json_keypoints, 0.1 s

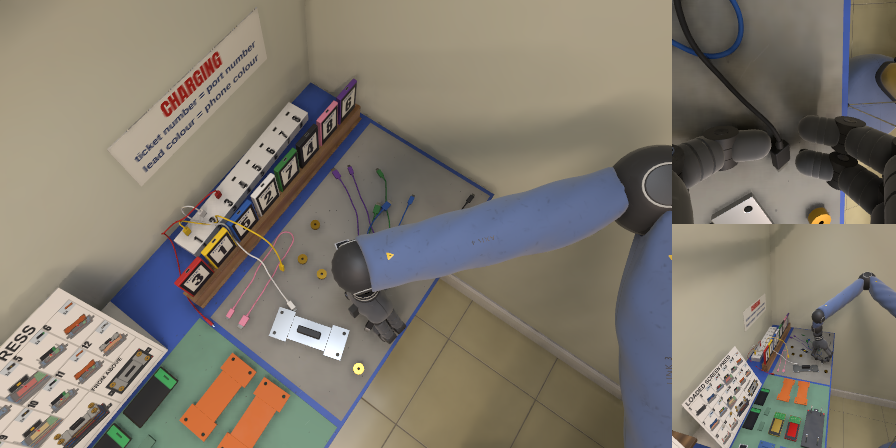R 298 -743 834, -15 23 -96, -53 80 28, 20, tips 0 -22 158, 15 20 160, -15 21 160. Base. Camera 427 -610 1880, -8 -35 -94, -98 19 1
{"arm": {"points": [316.0, -770.7, 949.2, 308.0, -758.7, 828.4, 287.1, -726.8, 839.5], "thumb": [0.0, -21.9, 158.3], "index": [15.2, 20.1, 159.9], "middle": [-15.2, 20.6, 160.4]}, "base": [0.0, 0.0, 0.000]}

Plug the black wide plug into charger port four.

{"arm": {"points": [315.9, -769.6, 956.9, 308.8, -758.4, 836.0, 287.7, -726.2, 846.9], "thumb": [0.0, -22.3, 159.1], "index": [15.2, 20.2, 159.8], "middle": [-15.2, 20.1, 160.4]}}
